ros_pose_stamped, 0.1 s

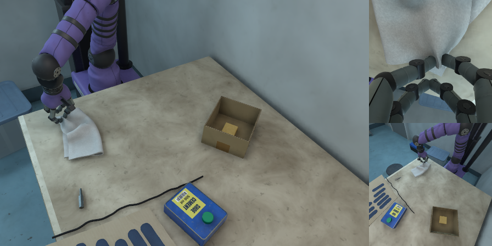R 305 -261 44, -27 5 -96, 31 -94 -13, 4, tips 18 0 143, 18 20 148, -18 4 148, -18 -7 148. Camera 1158 -376 801, -55 44 -71, 56 83 8
pose: {position: {x: 0.3048, y: -0.2608, z: 0.0441}, orientation: {x: -0.977, y: -0.165, z: 0.129, w: 0.046}}
gripper: {position: 0.0044}
thumb: {thumb_x: 0.0183, thumb_y: 0.0001, thumb_z: 0.1432}
index: {index_x: 0.0184, index_y: 0.0205, index_z: 0.1479}
middle: {middle_x: -0.0184, middle_y: 0.0035, middle_z: 0.1479}
ring: {ring_x: -0.0184, ring_y: -0.0072, ring_z: 0.1477}

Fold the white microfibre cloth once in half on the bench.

pose: {position: {x: 0.3066, y: -0.2593, z: 0.0480}, orientation: {x: -0.977, y: -0.165, z: 0.129, w: 0.046}}
gripper: {position: 0.0000}
thumb: {thumb_x: 0.0183, thumb_y: 0.0012, thumb_z: 0.1427}
index: {index_x: 0.0184, index_y: 0.0163, index_z: 0.1468}
middle: {middle_x: -0.0184, middle_y: -0.0131, middle_z: 0.1398}
ring: {ring_x: -0.0184, ring_y: 0.0087, ring_z: 0.1399}
